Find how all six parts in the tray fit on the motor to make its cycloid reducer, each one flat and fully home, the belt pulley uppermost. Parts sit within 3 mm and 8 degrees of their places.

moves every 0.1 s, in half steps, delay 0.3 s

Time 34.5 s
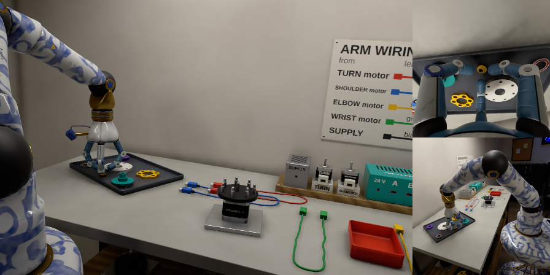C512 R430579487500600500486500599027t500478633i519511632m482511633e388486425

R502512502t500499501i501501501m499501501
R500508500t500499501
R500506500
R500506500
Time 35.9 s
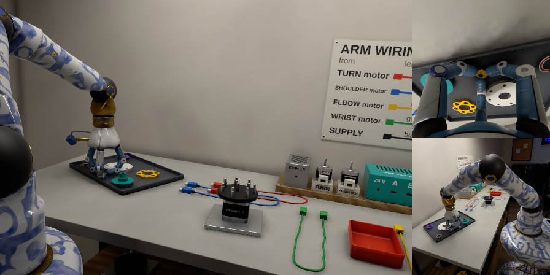C512 R430583488500600500494500600017t500483633i515510633m487508633e388489427

Rt500503499i496497498m502499498
Ri497498499
hold
hold
R500494500
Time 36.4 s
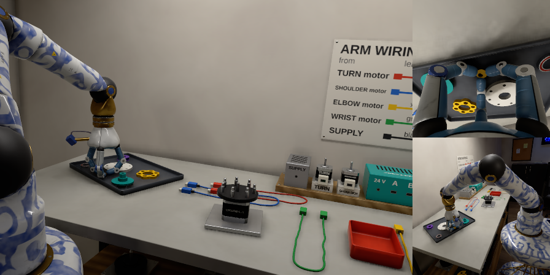C512 R430583488500600500494500600016t500484632i515509632m487507632e388489427

R500486500
R500476500500502500500
R502470500502504500500t500502499
R506464497506510497500
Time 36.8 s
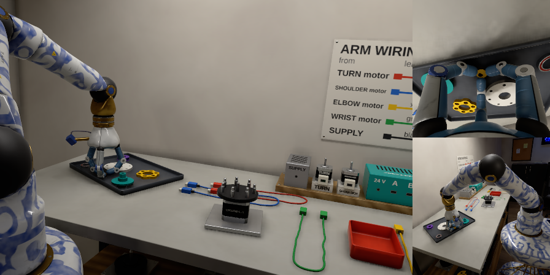C512 R430583488500600500494500600015t500484632i514509632m488507632e388488427

R509460494509518496500
R517458491516528497500
R526456485520534496500
R531452480524540497500i497498498
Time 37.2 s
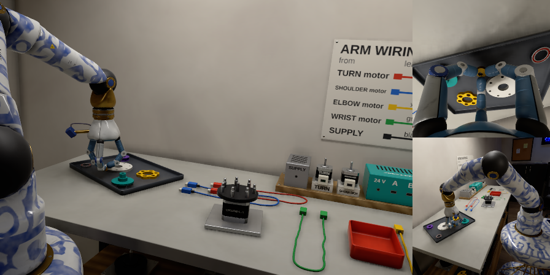C512 R431576488501600503500497600014t500485632i514508632m488507632e387484422

R534450477526546499500m502498499
R538454476529548503500t500503498i496498497m503498499
R537460479531550504500
R535466479534550506500
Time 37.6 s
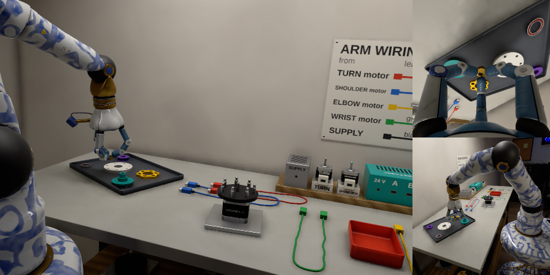C512 R435567485504599515523484596014t500485632i514508632m488507632e386479415

R533470479534548508500
R531474480533546510500
R525478483533544512500
R522482486531540514500
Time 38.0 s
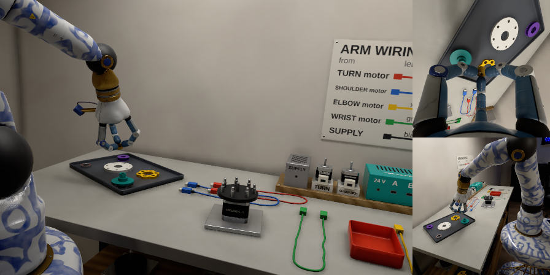C512 R445558480511592538561464571014t500485632i513508632m488507632e386470399

R518484488527532513500
R517488491523526512500e513486471
R513492491518520509500
R511492494511512506500i497498499
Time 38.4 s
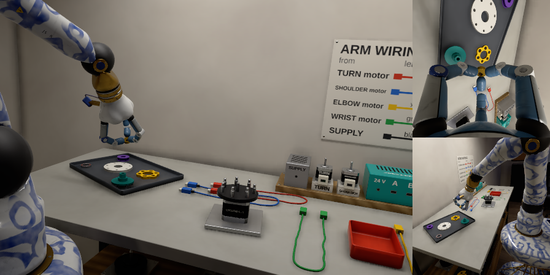C512 R450554477516584552581459541014t500485632i513508632m488507633e388467392

R511492494507506503500t500502499i498498499m502499498
hold
R502498500
R500498500500500500500
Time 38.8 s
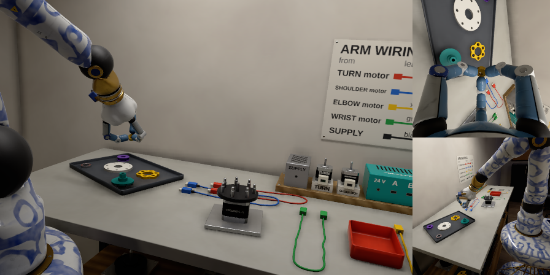C512 R453551475519577561589461522014t500485632i513508632m488507633e391464386

hold
hold
hold
hold
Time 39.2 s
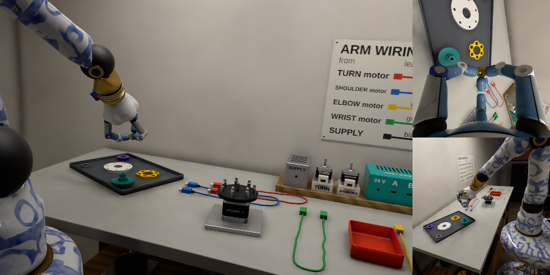C512 R454551475519577561590461521014t500485632i514508632m488507632e391464386

R500496502500502500500
R501490504498504500500
R501484506498504500500e487506505
R503480506496504503500e490504502
R507474505496506503500e489506504
R507468507494510501500e489506504
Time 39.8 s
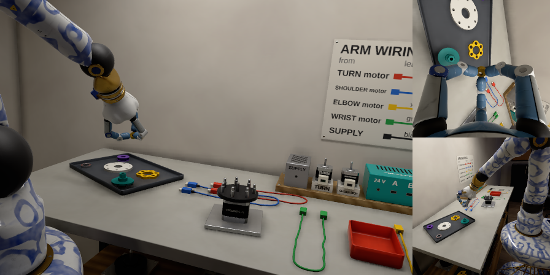C512 R454550475520577561590461520014t500485632i514508632m488507632e389465386

R510464508493512503500e498500500
R513460506493514503500e510494498
R517460503493516503500e521488492
R519460502493518503500e535484489
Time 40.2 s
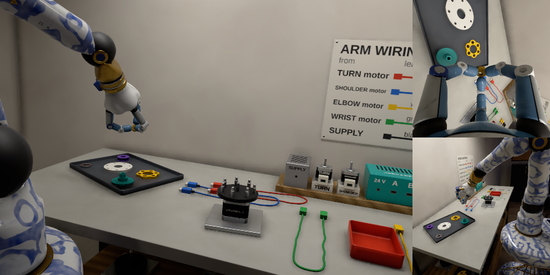C512 R455544476522580556592464516014t500485632i514508632m488507632e387466387

R524462499491520506500e547482489
R530464496491524506500e559478487
R533468494491526506500e572476484
R535472491491526506500i497499498m502498499e586478481
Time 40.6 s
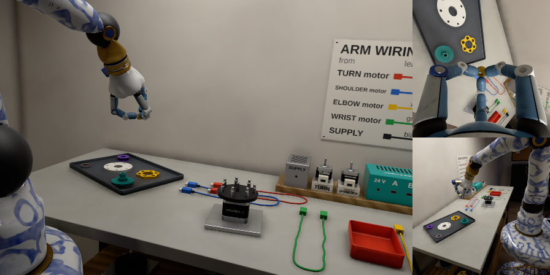C512 R459535476525584548594468507014t500485632i514508632m488507632e394462385

R534478487491526506500e600482479
R534484487493526505500e606488477
R535488489495526505500
R534494487495526507500m504498498e567502497
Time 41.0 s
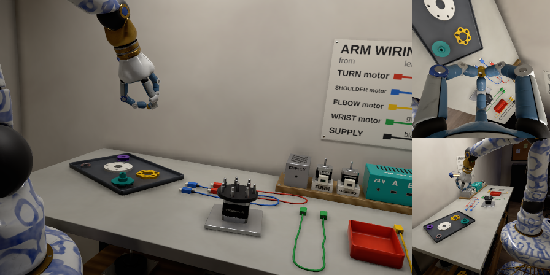C512 R466530474528588537596472493014t500485632i514508632m488507632e407458382

R539498482493530507500e545504510
R545502479494534509500m503499499e534504518
R552508476494540509500m503499498e530506521
R555514471494544511500i497498498e527508523
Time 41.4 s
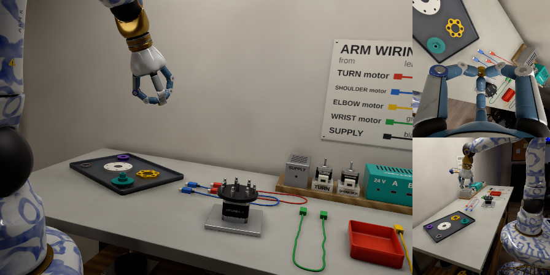C512 R475528470530592525594477473014t500485632i513508632m487507632e429457379

R557518467494548513500t500503498m504498497e523508526
R560524462494548513500e523508526
R561530458496550513500e521508526
R563534455498552513500e519510525
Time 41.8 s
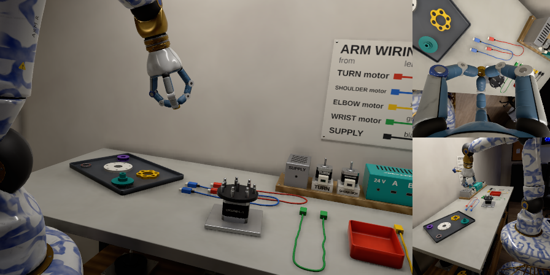C512 R486531464527596511583483447014t500485632i513508632m488507632e435459384

R562536451501554514500e521510524
R561538445501552514500e520510521
R558538444502550512500e520510519
R554536443504548511500e520510517
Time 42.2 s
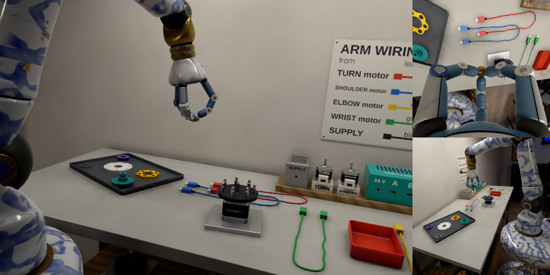C512 R497537456520598500562487422014t500485632i513508632m488507632e439460388

R552532441504548511500e519508513
R548528442504544509500e520508510
R544522445506540509500e518508507
R537516450505534507500e515508505
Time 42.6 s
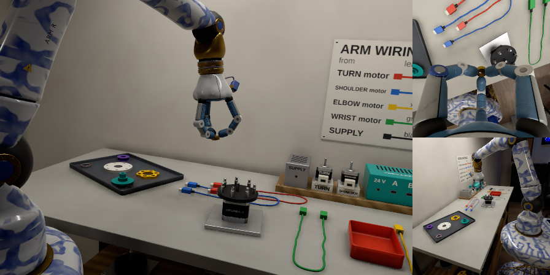C512 R511547442508600496525494403014t500485632i513508632m488507632e444463393

R530510457505528505500e513506502
R522506467503522504500e510504500
R514502479502516502500t500502499i497499499m503498498e508502498
R506500491i496499498e504500499
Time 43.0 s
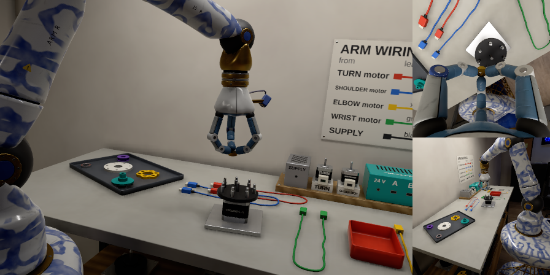C512 R519551430501600498496498400014t500485632i513508632m488507632e448465394

Ri497499499
R500500500i498499499m502498498
hold
hold
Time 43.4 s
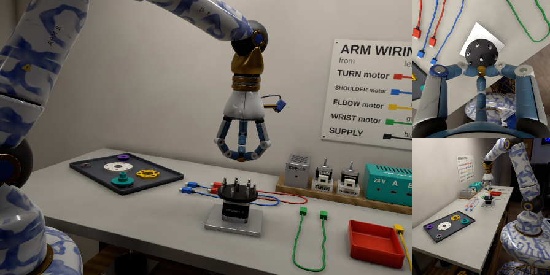C512 R522551426500600500486500401014t500485632i513509632m488507632e449465394

R500504500
R500514500
R500526500498500502500
R502536500498498502500
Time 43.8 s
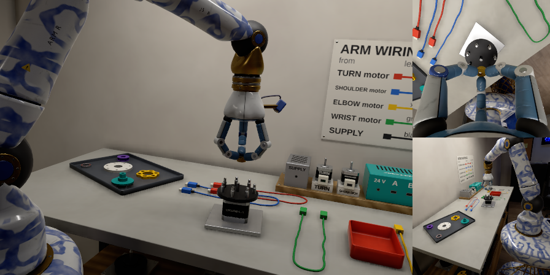C512 R522552426500600500487500401014t500485632i513509632m488507632e449465394

R502538500
R500530498
R500522498500500500500
R500512500
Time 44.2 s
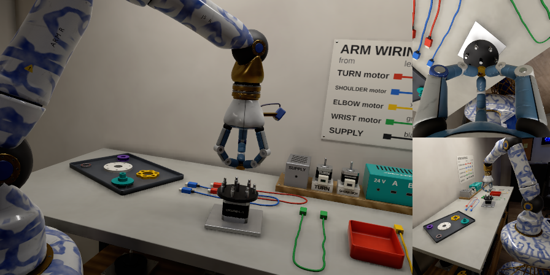C512 R522558426499600499488499401014t500485632i513509632m488507632e451466396

R500504500
R500500500
hold
hold
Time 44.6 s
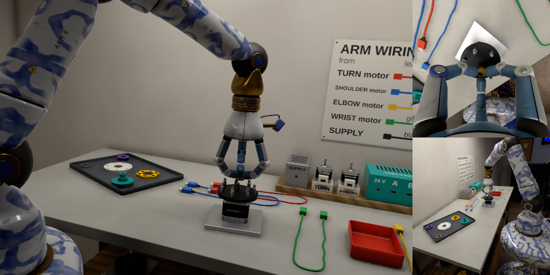C512 R522562426499600499488499401014t500485632i513509632m488507632e452467397

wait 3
R500502500
R500506500
R500506500
R500506500
R500506500
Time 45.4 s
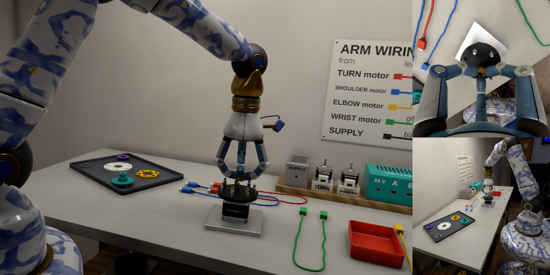C512 R522563426499600499488499401014t500485632i513509632m488507632e452467397

R500506500
R500504500
R500504500
hold
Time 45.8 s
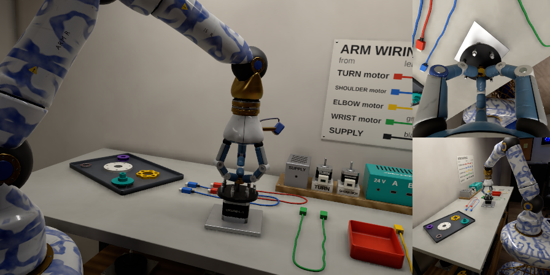C512 R522564426499600499488499401014t500485632i513509632m488507632e453467397

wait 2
R500502500
R500506500
R500508500
R500506500
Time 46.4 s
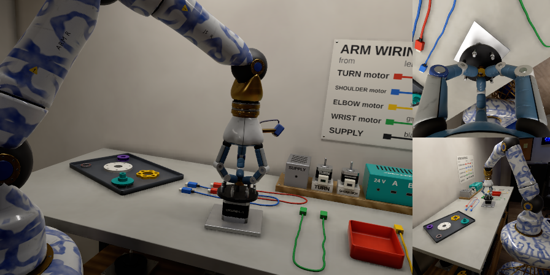C512 R522565426499600499488499401014t500485632i513509632m488507632e453468398

R500504500
hold
hold
hold
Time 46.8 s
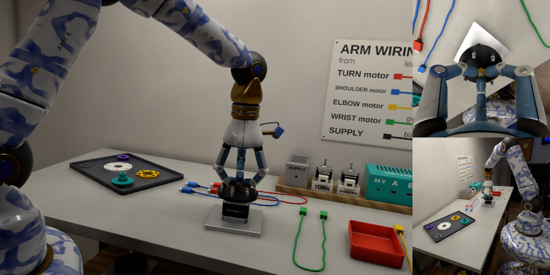C512 R522566426499600499488499401014t500485632i513509632m488507632e453468398

Rt500501499i499499499m501499499
Rt500499500i499500500m501500500
Ri501501500m499501500
Rt500498500i502501500m498501500
Rt500498500m496502500
Rt500498500
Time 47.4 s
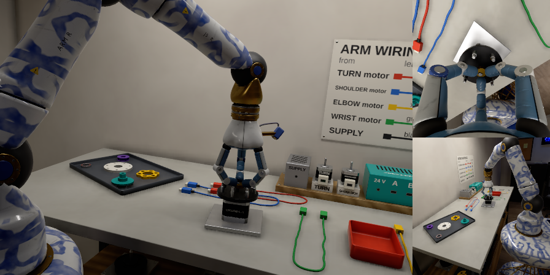C512 R522567426499600499488499401014t500484632i513509632m488507632e454468398

hold
Ri501500500
hold
hold
R500498500
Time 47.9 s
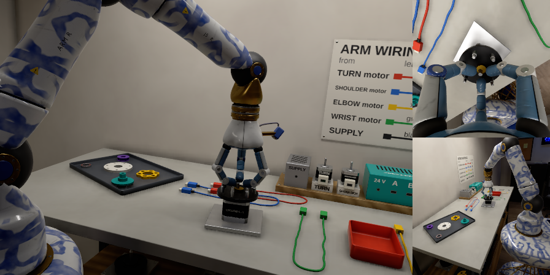C512 R522567426499600499488499401021t500482632i516509632m484509632e453468398

R500496500
R500488500
R500480500
R498476500
R498476500
R500480500
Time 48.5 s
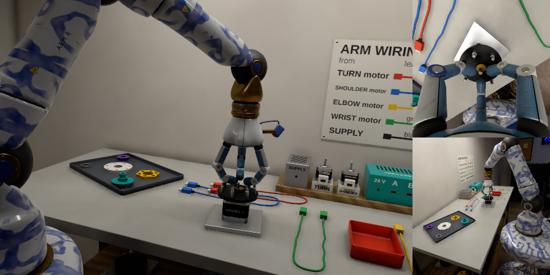C512 R522565426499600499488499401021t500482632i516509632m484509632e453468398

hold
hold
hold
Rt500497503i502501503m498501503
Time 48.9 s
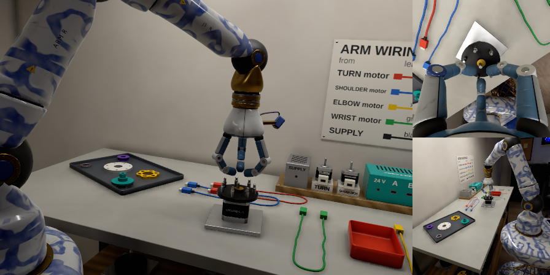C512 R522560426499600499488499401021t500482632i516509632m484509632e452467397

Rt500484511i514508511m486508511
Rt500462517i534519517m466519517
Rt500446512i548527512m452527512
Rt500456504i543525503m457525503
Rt500470497i527515497
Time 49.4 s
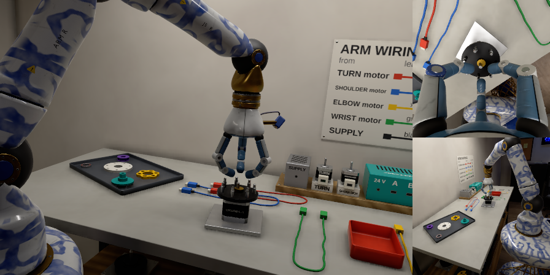C512 R522560426499600499488499401036t500473639i522513639m477513639e452467397

Rm489507497
Ri504502499
hold
Rt500502500i499500500m501499500
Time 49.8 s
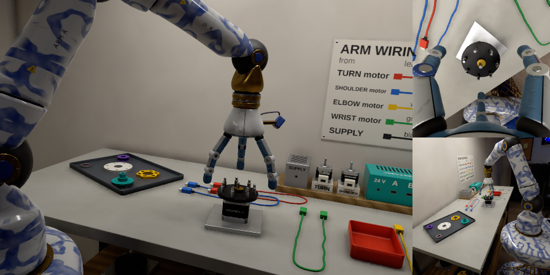C512 R522560426499600499488499401142t500421647i569540647m431540647e452467397

R498496500t500512500i493496500m506496500
R494494503500496500500t500513500i489494500m510494500
R486492511500490500500t500511500i490494500m510494500
R473492519500486500500t500507500i490495500m510495500
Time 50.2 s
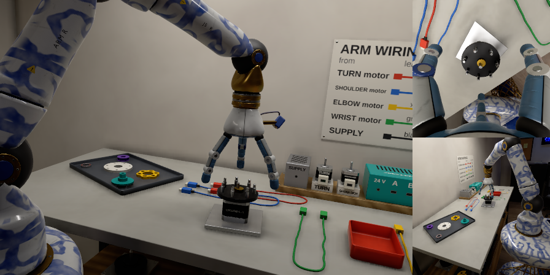C512 R522560426499600499488499401142t500421647i569540647m431540647e452467397

R459492528500480500500t500505500i490494500m510495500
R448494535500476500500t500505500i490494500m510495500
R434496547500470500500t500505500i490494500m509494500
R421498556498466500500t500506500i490494500m510494500
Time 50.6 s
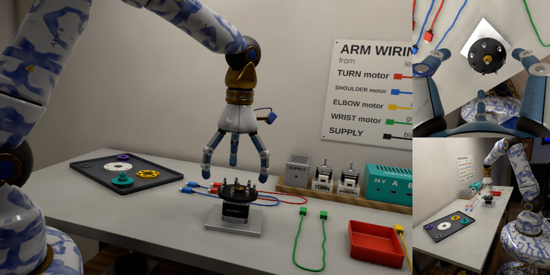C512 R518559429499600499496499400117t500433647i558533647m442533647e450466396

R412500560498464500500t500507500i490494500m510494500
R409502565500462502500t500508500i490494500m510494500
R409504565500458502500t500509500i490494500m510494500
R407506565500454502500t500509500i489494500m510494500
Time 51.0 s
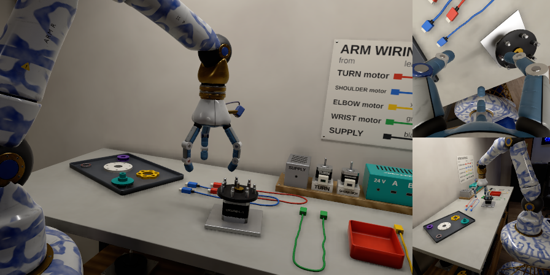C512 R500558442500600498523498403092t500441647i544525647m455526647e441463395

R407508565500454502500t500509500i489494500m511494500
R409508565500454502500t500510500i489494500m511494500
R409510565500452502500t500512500i490495500m511494500
R407510565500450502500t500512500i495497500m505497500
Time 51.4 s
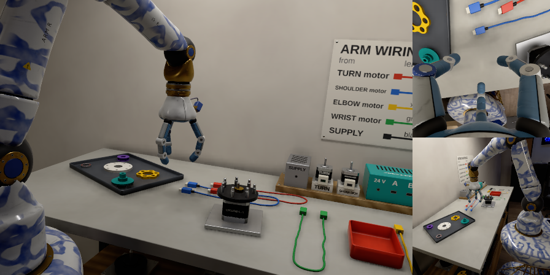C512 R482559455500600498550499414070t500450647i534520647m465520647e437462396

R409510565500452502500t500512500i496498500m504497500
R409512565500452502500t500507500i498498499m502498499
R407512565502452500500t500509497i487492494m514492494
R407514565502454502500t500503500i500499500m501500500
